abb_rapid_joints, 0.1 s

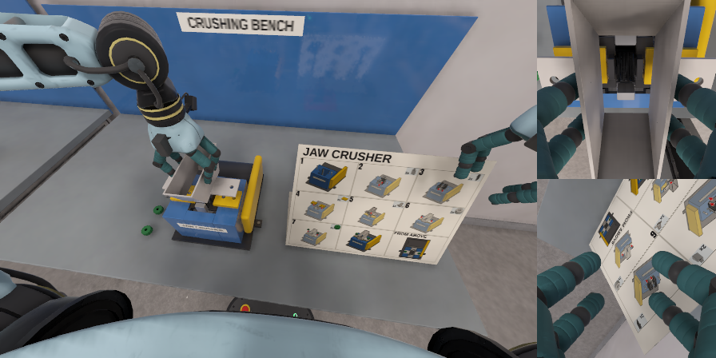R joints 144 80 -108 121 116 -115 15, 331 -332 314, 0 -1 -100, 87 49 0, 36, tips 19 -26 131, 19 26 131, -19 26 131, -19 -26 131. L joints -31 129 52 125 -56 82 -34, 364 189 246, 0 0 -100, -4 -100 0, 52, tips 19 34 130, 19 -34 131, -19 -34 131, -19 34 131. Torso joints 633. Camera 127 6 545, 60 5 -80, 9 -100 0
T_ROB_R: MoveAbsJ [144.2,80.5,-108.5,120.6,116.3,-115.4,14.9], vmax, fine, tool0;
T_ROB_R: g_MoveTo 36.5;
T_ROB_R: Set_thumb [18.5,-26.2,130.8];
T_ROB_R: Set_index [18.6,26.4,131.1];
T_ROB_R: Set_middle [-18.6,26.2,131.1];
T_ROB_R: Set_ring [-18.6,-26.4,131.1];
T_ROB_L: MoveAbsJ [-31.5,128.6,51.7,124.5,-56.2,82.1,-33.8], vmax, fine, tool0;
T_ROB_L: g_MoveTo 51.6;
T_ROB_L: Set_thumb [18.7,33.8,130.3];
T_ROB_L: Set_index [18.6,-34.0,131.0];
T_ROB_L: Set_middle [-18.6,-33.9,131.0];
T_ROB_L: Set_ring [-18.6,34.0,131.1];
Set_torso [633.1];

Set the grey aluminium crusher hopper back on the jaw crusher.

T_ROB_R: g_MoveTo 36.8;
T_ROB_R: Set_thumb [18.5,-26.2,131.6];
T_ROB_R: Set_index [18.6,26.3,131.1];
T_ROB_R: Set_middle [-18.6,26.4,131.2];
T_ROB_R: Set_ring [-18.6,-25.8,131.2];
T_ROB_L: MoveAbsJ [-31.5,128.5,51.6,124.6,-56.3,82.0,-33.8], vmax, fine, tool0;
T_ROB_L: g_MoveTo 36.7;
T_ROB_L: Set_thumb [18.7,15.0,125.9];
T_ROB_L: Set_index [18.6,-1.8,121.3];
T_ROB_L: Set_middle [-18.6,-1.8,121.2];
T_ROB_L: Set_ring [-18.6,1.8,121.3];
